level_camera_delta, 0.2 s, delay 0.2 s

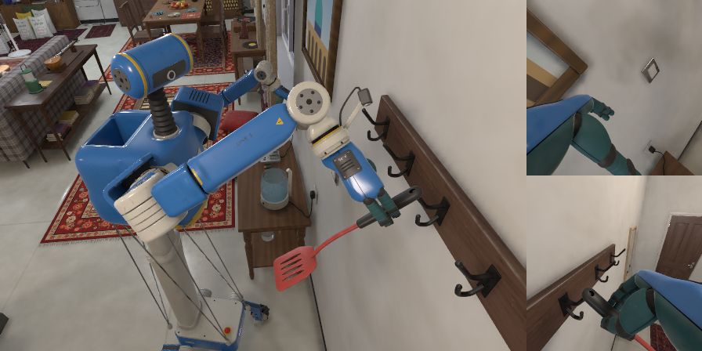R 199 414 387, 61 79 4, 7 0 -100, 18, tips 14 29 124, 20 61 125, 4 62 125. L 79 754 1294, 0 100 0, -99 0 15, 96, tips 15 12 123, 21 -106 124, 4 -106 125. Base. Camera 1518, -3 65 76, 100 4 0

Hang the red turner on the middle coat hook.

R503503501500500500485t503528490i500483494m500490495 L500500500 B500500500
